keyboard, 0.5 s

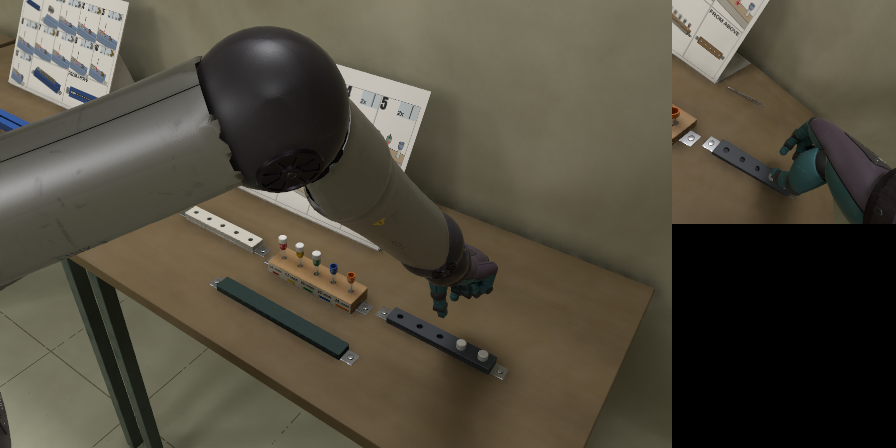R 167 631 635, 3 100 5, 59 -6 81, 11, tips 15 28 124, 15 66 126, 6 43 74, -10 40 66, -21 39 60. Base. Camera 725, 0 61 79, 100 0 0

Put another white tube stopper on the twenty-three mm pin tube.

> d9 f59 s5 x1
